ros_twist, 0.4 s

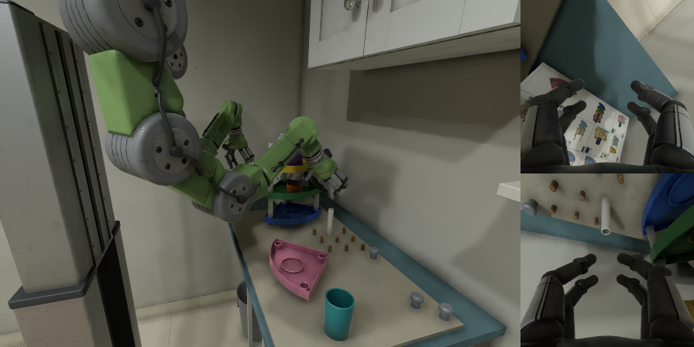R 587 116 182, 59 22 -78, -35 94 0, 29, tips 18 -23 146, 18 22 147, -18 22 147, -18 -23 146. L 357 527 168, 16 14 -98, -66 75 0, 66, tips 18 41 147, 18 -41 147, -18 -41 147, -18 41 147. Base. Camera 147 -586 478, 25 92 -29, 96 -26 0

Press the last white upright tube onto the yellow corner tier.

right_twist: {linear: {x: 0.021, y: 0.001, z: -0.092}, angular: {x: 0.04, y: -0.07, z: -0.02}}
right_gripper: {position: 0.029}
right_thumb: {thumb_x: 0.000, thumb_y: 0.000, thumb_z: 0.000}
right_index: {index_x: 0.000, index_y: 0.000, index_z: 0.000}
right_middle: {middle_x: 0.000, middle_y: 0.000, middle_z: 0.000}
right_ring: {ring_x: 0.000, ring_y: 0.000, ring_z: 0.000}
left_twist: {linear: {x: 0.000, y: 0.000, z: 0.000}, angular: {x: 0.00, y: 0.00, z: 0.00}}
left_gripper: {position: 0.066}
left_thumb: {thumb_x: 0.000, thumb_y: 0.000, thumb_z: 0.000}
left_index: {index_x: 0.000, index_y: 0.000, index_z: 0.000}
left_middle: {middle_x: 0.000, middle_y: 0.000, middle_z: 0.000}
left_ring: {ring_x: 0.000, ring_y: 0.000, ring_z: 0.000}
cmd_vel: {linear: {x: 0.000, y: 0.000}, angular: {z: 0.000}}
